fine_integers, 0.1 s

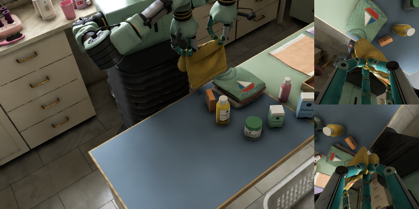R 344 62 1068, -8 9 -99, -97 -22 6, 6, tips 0 -12 146, 6 5 144, -11 5 145. L 346 196 1067, -10 -8 -99, 95 -29 -7, 6, tips 0 13 145, 9 -3 143, -8 -7 144. Base. Camera 1143 -354 1704, -68 23 -70, 43 89 -12
34402,6243,106848,-24362,19489,1872,560,0,-1155,14572,647,519,14416,-1128,549,14509,34582,19603,106714,25097,18600,-1989,589,0,1259,14511,932,-304,14312,-758,-716,14361,0,0,0

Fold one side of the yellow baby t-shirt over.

34188,9010,106381,-25081,18508,1868,0,0,-455,14187,97,53,14056,-218,150,14079,33340,22403,106224,24371,19493,-1857,0,0,-321,13633,-910,453,13192,813,488,13144,0,0,0
